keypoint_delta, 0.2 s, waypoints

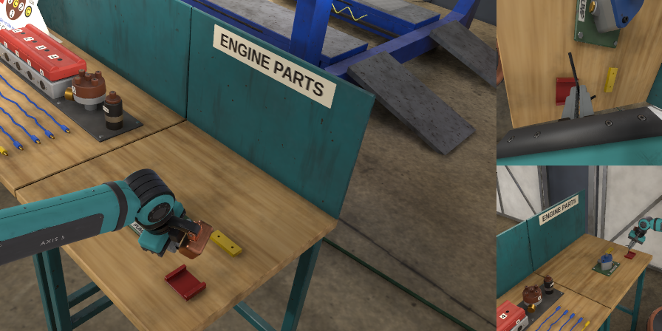R -76 825 780, 20 92 35, 35 -40 85, 5. Camera 930, 7 60 80, 99 -11 0

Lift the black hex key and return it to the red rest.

R514544453515484533520483517
